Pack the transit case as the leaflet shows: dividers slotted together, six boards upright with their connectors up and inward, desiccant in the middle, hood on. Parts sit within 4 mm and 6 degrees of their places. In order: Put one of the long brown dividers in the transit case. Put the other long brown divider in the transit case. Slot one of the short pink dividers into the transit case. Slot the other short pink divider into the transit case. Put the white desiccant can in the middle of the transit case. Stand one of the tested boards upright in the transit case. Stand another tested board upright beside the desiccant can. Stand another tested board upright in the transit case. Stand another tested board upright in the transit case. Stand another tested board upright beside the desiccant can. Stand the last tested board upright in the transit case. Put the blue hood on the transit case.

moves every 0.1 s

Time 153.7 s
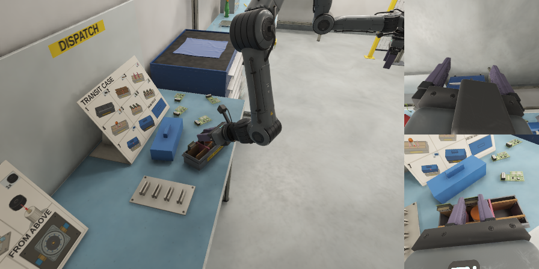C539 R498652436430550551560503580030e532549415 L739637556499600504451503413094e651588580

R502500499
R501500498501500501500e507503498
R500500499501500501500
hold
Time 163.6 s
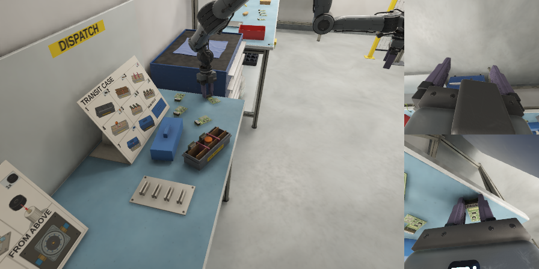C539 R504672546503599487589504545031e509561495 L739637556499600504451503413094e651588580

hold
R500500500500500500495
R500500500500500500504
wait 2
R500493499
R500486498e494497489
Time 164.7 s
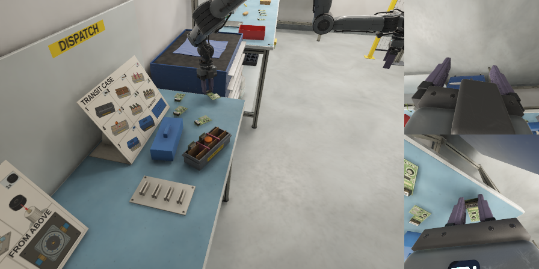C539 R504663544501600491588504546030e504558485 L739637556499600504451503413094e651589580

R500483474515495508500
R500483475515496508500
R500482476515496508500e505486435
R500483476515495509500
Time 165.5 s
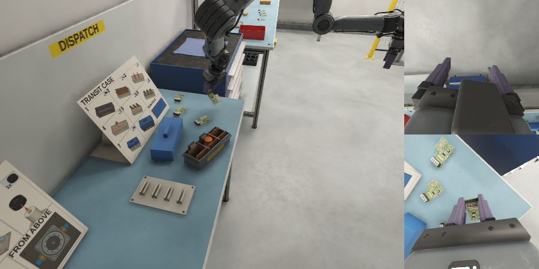C539 R505649521473592530580504560030e509546434 L739637556499600504451503413094e651589580

R499492477513496510500
R499492476513496510500
R500491476512496510500
R499490475512496511500
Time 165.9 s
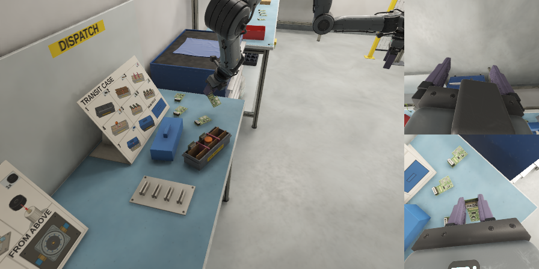C539 R505644510459580544575503566030e516541422 L739637556499600504451503413094e651589580

R499490475512496511500
R499490475512496511500
R498491476511496511500
R500492475511496512500
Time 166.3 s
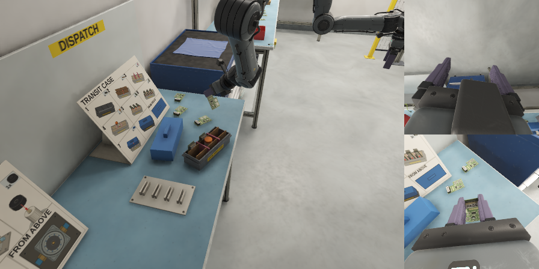C539 R505640498444564553571503571030e522541417 L739637556499600504451503413094e651589580

R505493470511496512500
R510494465511496512500
R511493462511496512500
R511493463511496511500e523517496
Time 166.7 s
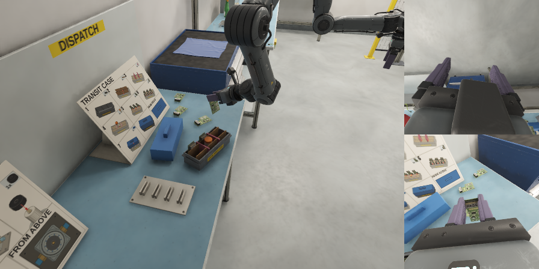C539 R509636482431543558565503576030e529546415 L739637556499600504451503413094e651589580

R510494468509497510500e527516494
R509495473508497509500e531513492
R508495475508497509500e539511488
R508495473507497509500e548509486
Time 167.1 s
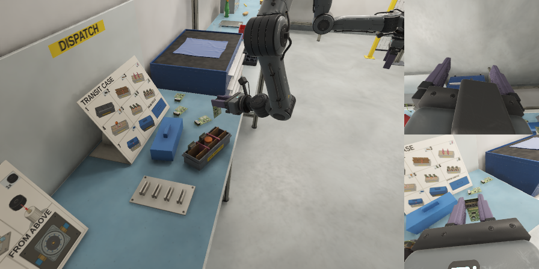C539 R513634469423525559562502579030e542552411 L739637556499600504451503413094e651589580

R509495471507497509500e552507488
R505497471505497507500e544505493
R495501475e526502496
R486502480501499501500
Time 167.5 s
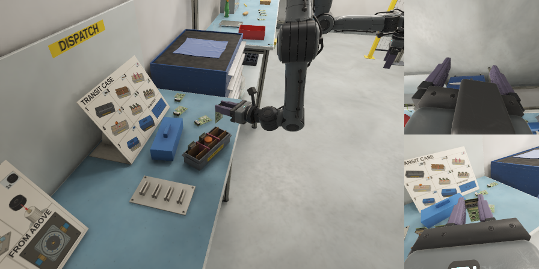C539 R515633457420513558559502581030e560553407 L739637556499600504451503413094e651588580

R484503482e507499498
R487505484
R492508488
R494507494
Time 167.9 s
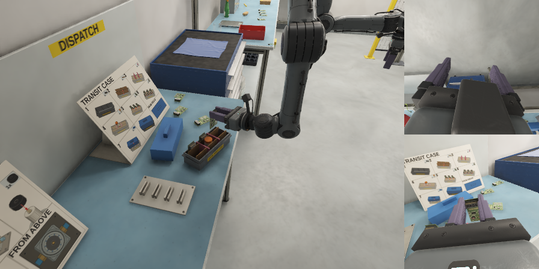C539 R510635450419513558559501581030e562554408 L739637556499600504451503413094e651588580

R497504498
hold
hold
hold
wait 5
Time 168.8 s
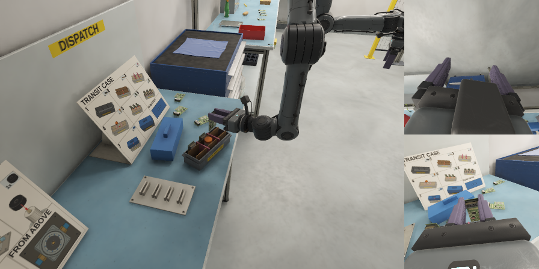C539 R509636449419513558558502581030e562555408 L739637556499600504451503413094e651588580

R501506499499500501500
R501512499499501501500
R501514501
R499513501499500500500
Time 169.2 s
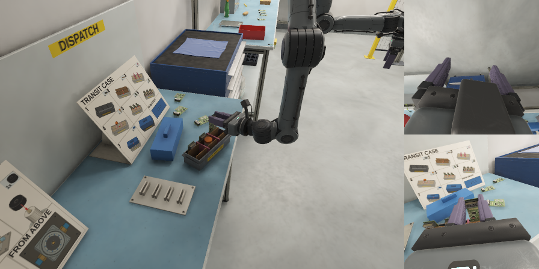C539 R509640449420512558559503581030e565559411 L739637556499600504451503413094e651588580

R500513500
R500512500
R500512500
R500512499
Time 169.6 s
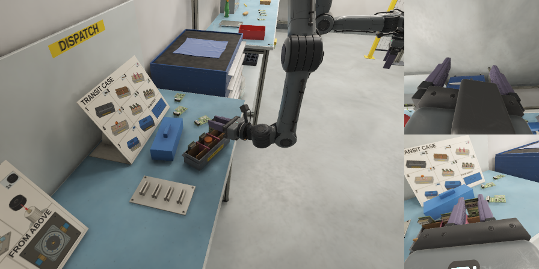C539 R509646449420513558559503581030e567565416 L739637556499600504451503413094e651588580

R501510500
R501508500
R501507499
R501506500
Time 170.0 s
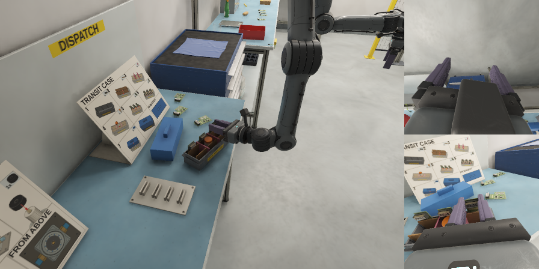C539 R510650449420513558559503581030e569569420 L739637556499600504451503413094e651588580

R500503500
hold
hold
R500500500
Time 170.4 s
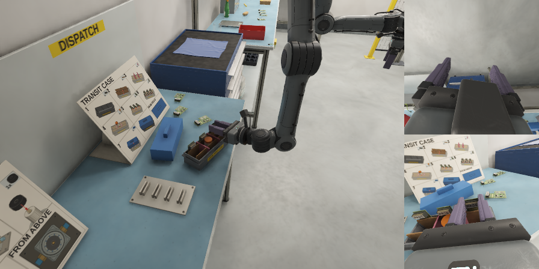C539 R510650449420513558559503581030e570570421 L739637556499600504451503413094e651588580

hold
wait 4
R499502500501500501500
R499504500
R500505500
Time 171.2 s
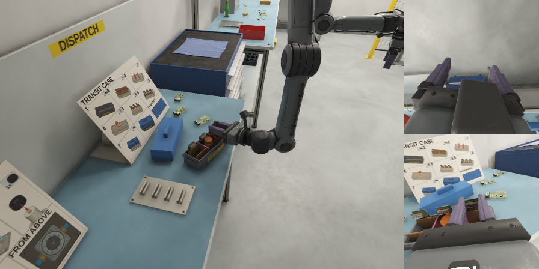C539 R510651449420512558559503581030e571572424 L739637556499600504451503413094e651588580

R500504499
hold
hold
hold
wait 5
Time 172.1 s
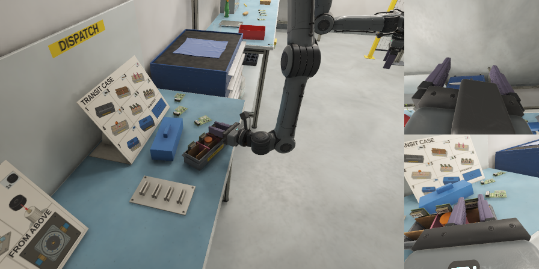C539 R510652449420511558559503581030e571573425 L739637556499600504451503413094e651588580

R500501500499500499500
hold
R501501500499501499500
hold
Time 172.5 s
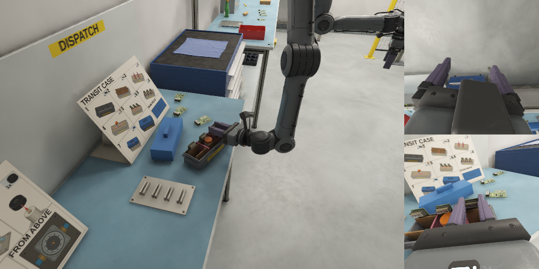C539 R509652449420512559559503580030e571572424 L739637556499600504451503413094e651588580

hold
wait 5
R500501500499500500514
R500501500499500500512
hold
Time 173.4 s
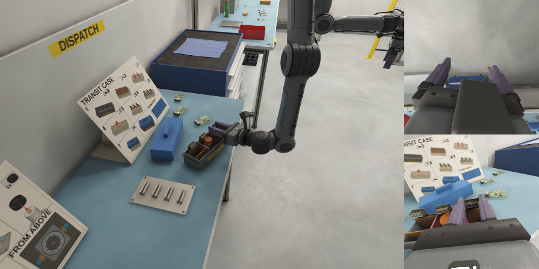C539 R510652449420513559560503580040e570572424 L739637556499600504451503413094e651588580

hold
hold
R500500500
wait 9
R500499500 L500499500
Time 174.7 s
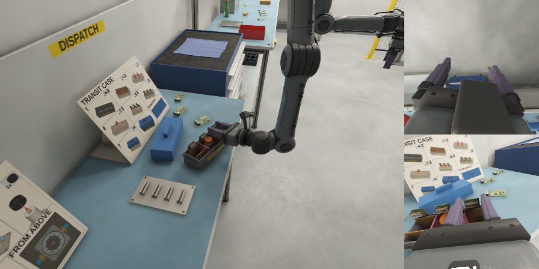C539 R510652449420513559560504580042e570572424 L739637556499600504451503413094e651588580

R500493500e502491498 L500493500e500493500
R500485500e503483498 L500485500e500484500
R501480499e502480500 L501480500e500479500
R500483500e500482502 L500482500e500481500
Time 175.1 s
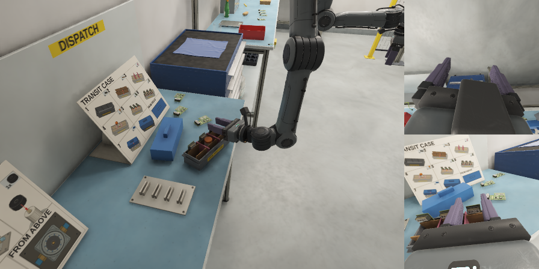C539 R510646449420513559560504580042e571566423 L739631556499600504451503413094e651583580

R500489500e500489501 L500489500
hold
hold
R500500500
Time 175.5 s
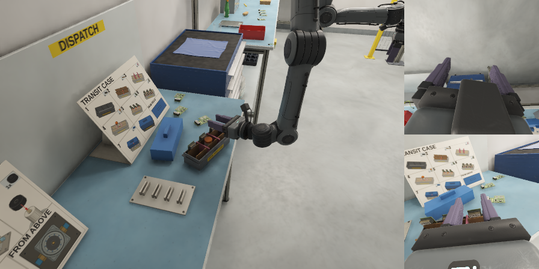C539 R510644449420513559560504580042e571563423 L739629556499600504451503413094e651580580

hold
hold
R502496502498496495503
R506493504496493490500
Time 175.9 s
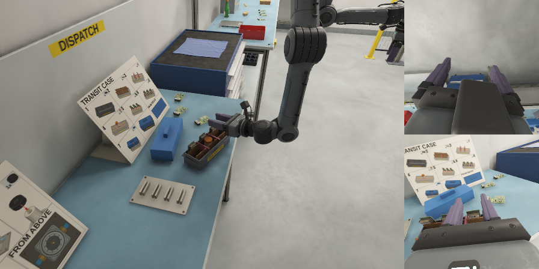C539 R510642450419518555556502583042e569560419 L739629556499600504451503413094e651580580

R510491503494492488500
R511492505493492489500
R511492505493492489500
R511493504494492489500
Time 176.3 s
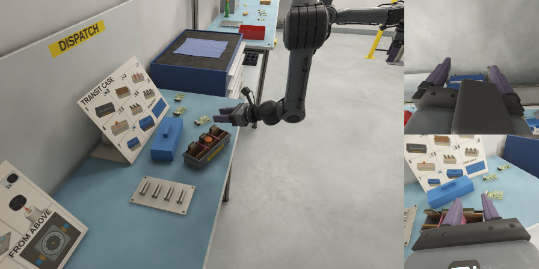C539 R515639452417538542546502589045e562545407 L739629556499600504451503413094e651580580

R509497503494491488500
R508503504494490486500
R507505503494490486500
R507504501495490486500
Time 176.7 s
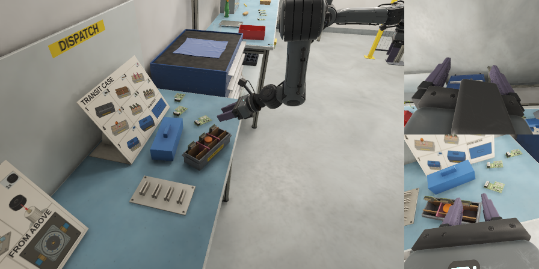C539 R518639453422558525532502595045e557538404 L739629556499600504451503413094e651580580

R508504502495490486500
R508504503495490485500
R508505503496490485500
R508504502497490485500
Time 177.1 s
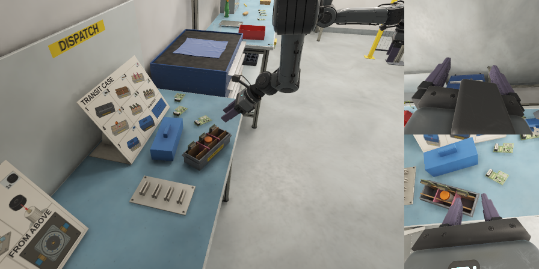C539 R521641455435575509518503598045e552534402 L739629556499600504451503413094e651580580

R509504502498490485500
R509504502498490485500
R510504503499490484500
R510503503499490484500e477485502
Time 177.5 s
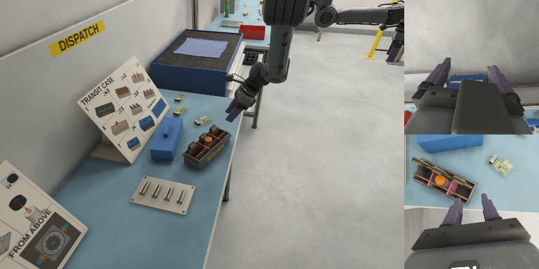C539 R525643456453588499503503600045e546529402 L739629556499600504451503413094e651580580

R510502503499490484500
R510503504500490484500e477485504
R511503504501490484500e477488506
R510503504502490484500
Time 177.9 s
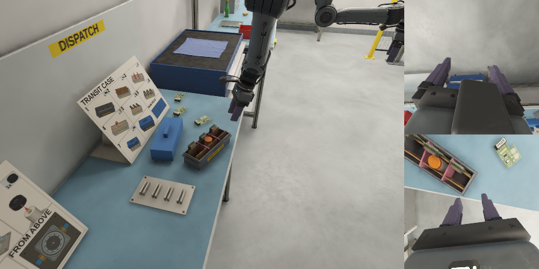C539 R529644457475597494489503599045e536524404 L739629556499600504451503413094e651579580

R511502505503490484500e485495506
R511502505503490484500
R510502505503490484500
R511502505504489483500
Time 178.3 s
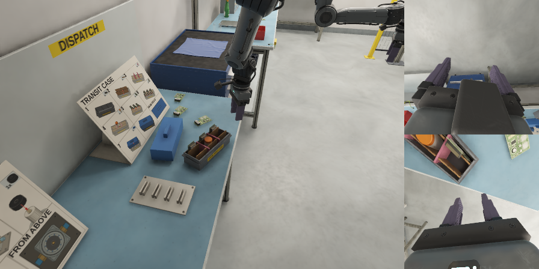C539 R533646459499600497474503597045e531523406 L739629556499600504451503413094e651580580

R511502505504489484500e491501505
R511501506505490485500
R510501507506490485500
R511501507506490485500
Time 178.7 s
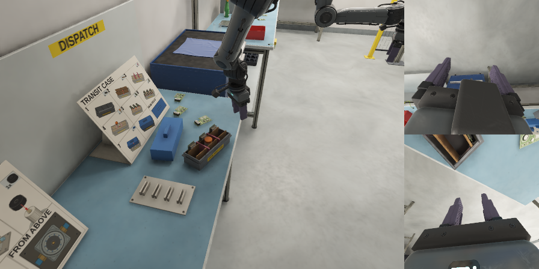C539 R537647461521598506460503591045e529523407 L739629556499600504451503413094e651580580

R510500508507490485500
R510500507508490486500
R509500507508490487500
R508500507507491488500
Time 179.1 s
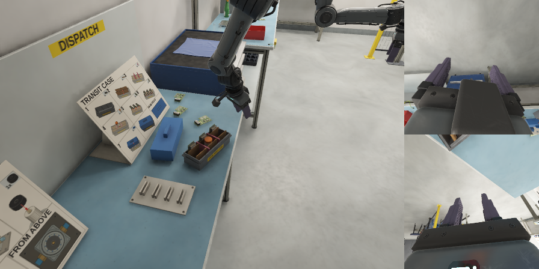C539 R542647464539590522447503585045e529525408 L739629556499600504451503413094e651580580

R505500505505494492500
hold
hold
hold
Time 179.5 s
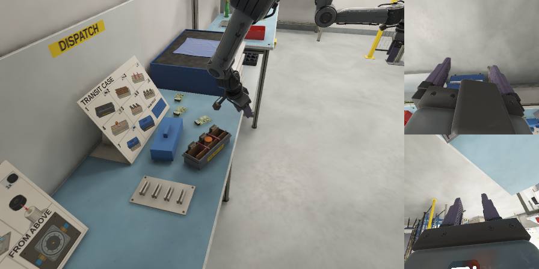C539 R543648465542587526444503583045e529526408 L739629556499600504451503413094e651580580

B496499500
B487496500
B474493500
B462490500
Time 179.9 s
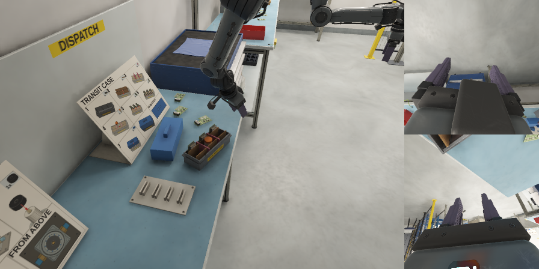C539 R535648467542587526444503583045e523526410 L732628558499600504451503413094e646580581

R497500501 B452487500
B445484500
B442484500
B443484500
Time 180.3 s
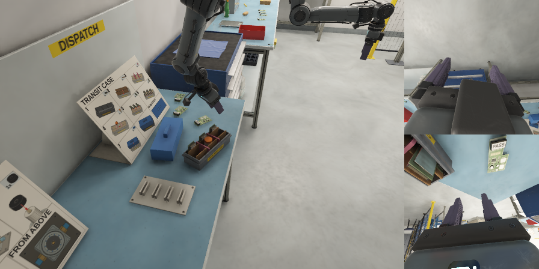C539 R510648473542587526444502583045e500526416 L707629564499600504451503413094e623580587

B447485499
B454487499
B465491500
B477494500
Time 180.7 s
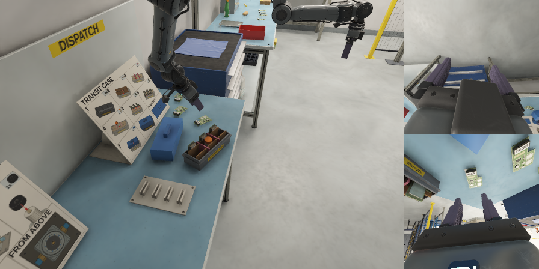C539 R491648478542587526444502583045e479526421 L688629569499600504451503413094e602580593

B490497500
hold
hold
hold
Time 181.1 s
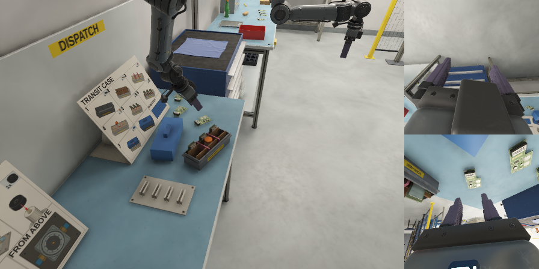C539 R491648479542587526444503583045e477526422 L687629569499600504451503413094e599580593

hold
hold
hold
R500515500
R499529500
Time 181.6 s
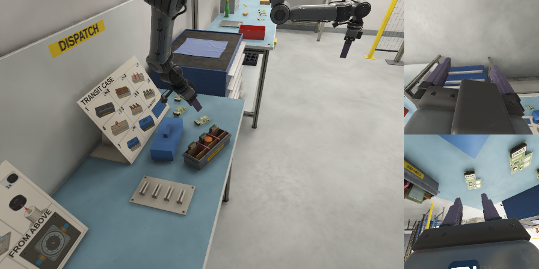C539 R490650478542587526444503583045e477528423 L687629569499600504451503413094e599580593

R500534501500501500500
R499531500
R499518500
R500506500
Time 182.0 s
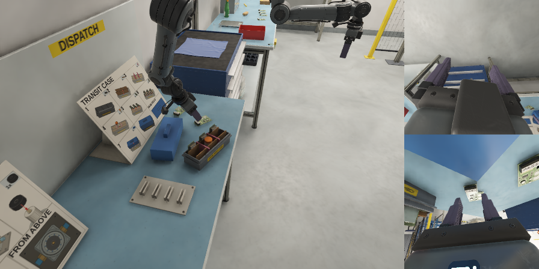C539 R490662479542587526445502583045e479538427 L687629569499600504451503413094e599580593

hold
hold
hold
hold
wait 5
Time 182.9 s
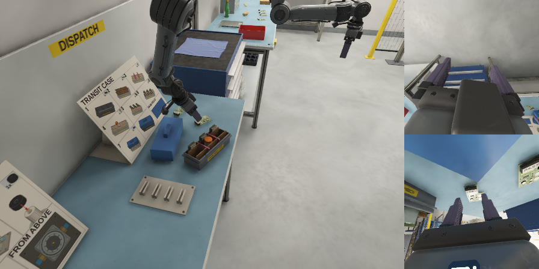C539 R490663479542587525445503583045e479538427 L687629569499600504451503413094e599580593

R501509501
R501518502
R501520503
R499517501
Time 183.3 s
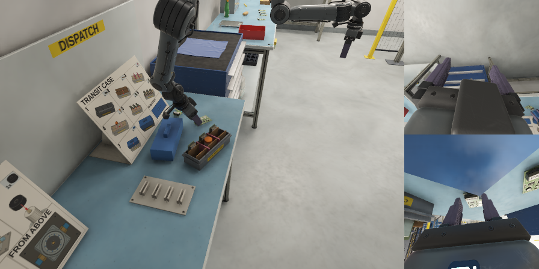C539 R490670479542587525445503583045e480543430 L687629569499600504451503413094e599580593

R500512499
R501507499
hold
hold
hold
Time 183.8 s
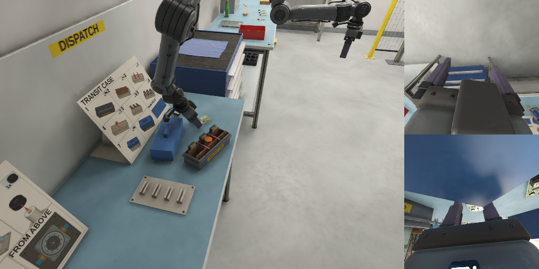C539 R490672479542587525445503583045e481546432 L687629569499600504451503413094e599580593

hold
hold
hold
R501500500
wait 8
R500501501
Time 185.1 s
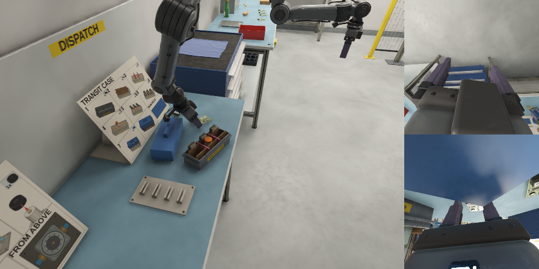C539 R491672479542587525445503583045e481546432 L687629569499600504451503413094e599580593

R500501501500500500495
hold
R500500500500500500495
hold
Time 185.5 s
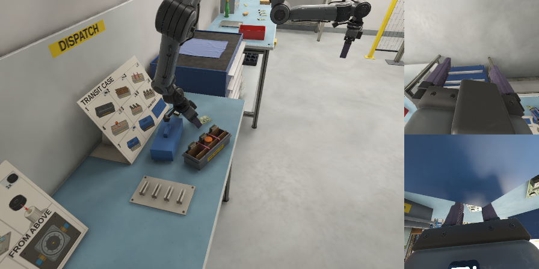C539 R491672479542587525445503583040e481546432 L687629569499600504451503413094e599580593

R500500500500500500495
hold
R500500500500500500495
R500500500500500500504
R500500500500500500504
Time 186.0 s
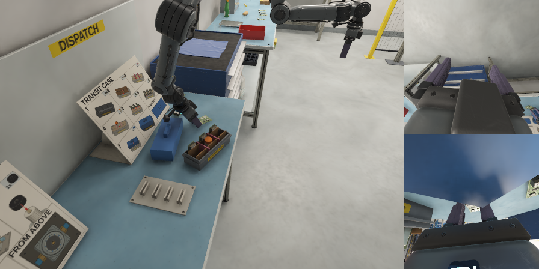C539 R491672479542587525445503583035e481546432 L687629569499600504451503413094e599580593

hold
hold
R500500500500500500504
hold
hold
R500500500500500500515
R500500500500500500506
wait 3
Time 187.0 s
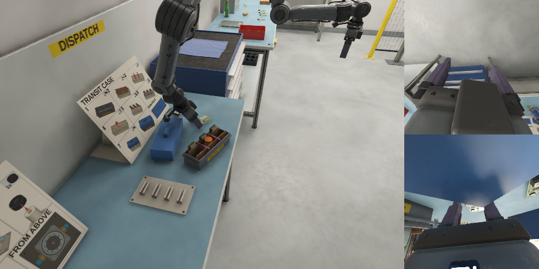C539 R491672479542587525445503583049e481546432 L687629569499600504451503413094e599580593

R500500500500500500495
hold
hold
R500498500
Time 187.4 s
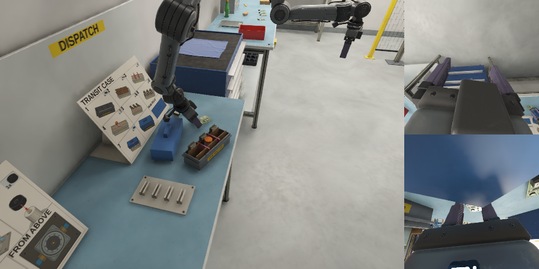C539 R491672479542587525445503583040e481546432 L687629569499600504451503413094e599580593

R500496500
R500497500500500500496
R500501500
R500503500
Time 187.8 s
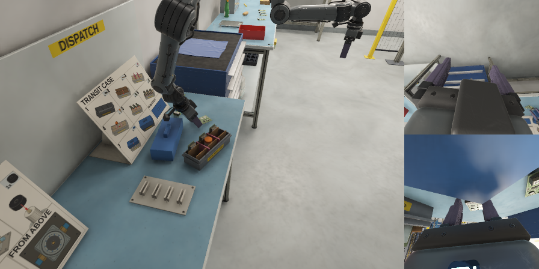C539 R491672479542587525445503583044e481546432 L687629569499600504451503413094e599580593

R500502501500500500506
hold
R500500500
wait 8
R500500500500500500495
hold
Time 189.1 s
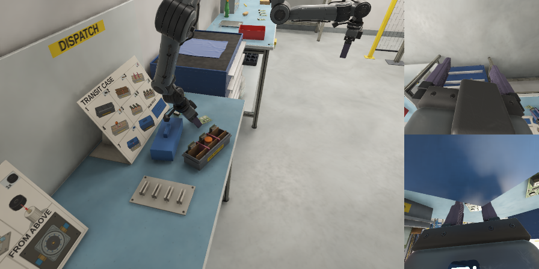C539 R491672479542587525445503583040e481546432 L687629569499600504451503413094e599580593

R500500500500499500495
R500500500500500500504
R500500500500500500504
hold
